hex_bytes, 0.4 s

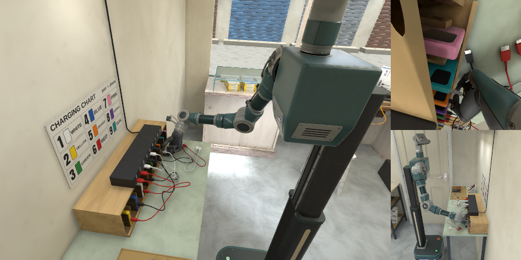R -145 681 850, -57 8 -82, 11 99 2, 0, tips 17 38 105, 18 60 107, 6 45 62, -11 43 56, -22 42 51. Base. Camera 731, 2 54 84, 100 -3 0

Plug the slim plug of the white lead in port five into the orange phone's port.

80B8007F6800800800FFF8008008008008008008008008008008008008008008007FF802802
